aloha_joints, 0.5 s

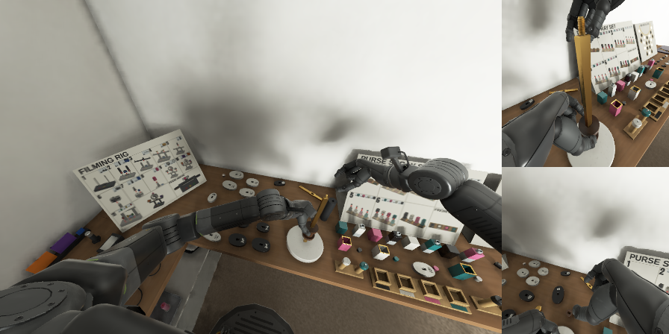R joints 61 56 -57 108 70 -52 57, 515 -160 1035, -1 58 -82, 100 3 1, 31, tips 15 15 124, 15 78 126, 6 44 74, -10 40 66, -21 39 59. L joints 41 19 -63 105 34 -59 62, 413 -101 895, -17 -50 -85, -95 32 0, 23, tips 15 -21 125, 15 -73 125, 7 -45 63, -10 -43 56, -22 -42 51. Torso joints 340. Base. Head 15 41. Camera 79 21 1438, 71 20 -67, 26 -97 0
[0.723, 0.327, -1.091, 1.826, 0.588, -1.036, 1.083, 0.24, 0.015, -0.021, 0.125, 0.015, -0.073, 0.125, 0.007, -0.045, 0.063, -0.010, -0.043, 0.056, -0.022, -0.042, 0.051, 1.058, 0.978, -1.000, 1.878, 1.220, -0.909, 1.003, 0.32, 0.015, 0.015, 0.124, 0.015, 0.078, 0.126, 0.006, 0.044, 0.074, -0.010, 0.040, 0.066, -0.021, 0.039, 0.059, 0.340, 0.000, 0.000, 0.000, 0.264, 0.724]

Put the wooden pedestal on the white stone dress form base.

[0.638, 0.326, -1.120, 1.731, 0.526, -0.903, 1.044, 0.08, 0.018, -0.044, 0.118, 0.018, -0.050, 0.119, 0.007, -0.045, 0.063, -0.010, -0.043, 0.056, -0.021, -0.042, 0.051, 1.059, 0.978, -1.000, 1.879, 1.220, -0.910, 1.004, 0.32, 0.016, 0.015, 0.124, 0.015, 0.078, 0.126, 0.006, 0.044, 0.074, -0.010, 0.041, 0.066, -0.021, 0.039, 0.060, 0.340, 0.000, 0.000, 0.000, 0.266, 0.724]
